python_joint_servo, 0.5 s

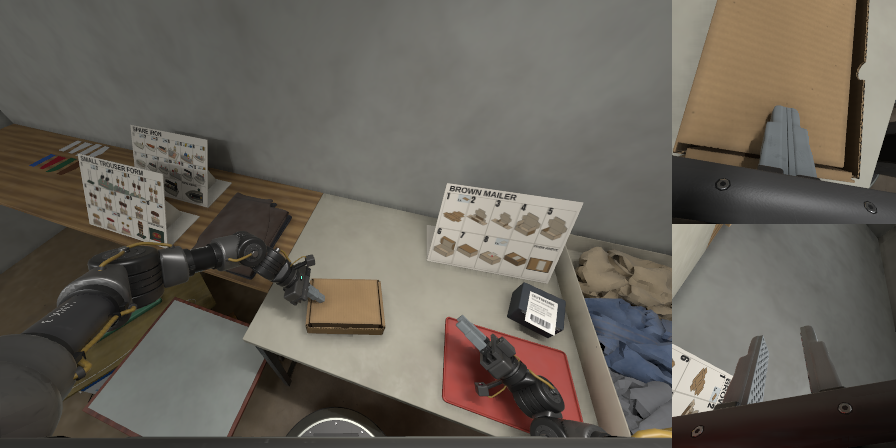R joints 3 51 -79 75 68 43 -74, 377 -331 958, 74 64 19, -59 50 63, 30. L joints 56 23 -91 73 -44 10 42, 482 49 884, -12 -64 -75, -99 4 13, 0. Torso joints 925. Base. Head 0 48. Camera 129 -1 1619, 67 0 -74, 0 -100 0
right.servo_j([0.058, 0.882, -1.376, 1.312, 1.193, 0.752, -1.289])
right.gripper.move(0.030)
left.servo_j([0.977, 0.407, -1.594, 1.273, -0.760, 0.180, 0.730])
left.gripper.move(0.000)
torso.move(0.925)
base.move(0.000, 0.000, 0.000)
head.move(0.000, 0.837)

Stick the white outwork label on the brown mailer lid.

right.servo_j([-0.358, 0.722, -0.828, 1.427, 1.216, 0.440, -1.017])
left.servo_j([0.987, 0.402, -1.632, 1.265, -0.734, 0.195, 0.744])
left.gripper.move(0.004)
